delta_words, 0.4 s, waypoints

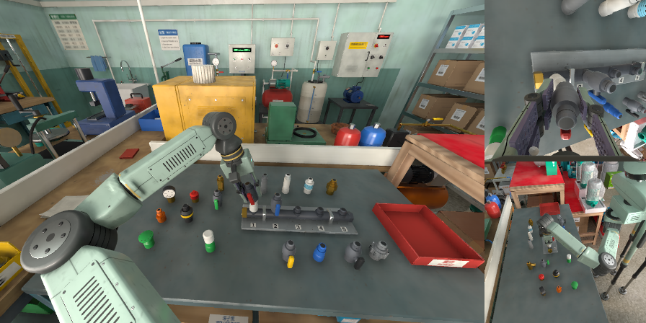R 30 393 427, 36 93 -1, 93 -36 -6, 33. Base. Camera 513, 0 54 84, 100 0 0

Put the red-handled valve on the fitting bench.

R left 5 up 5 tipaway 0 close 10 B500500500
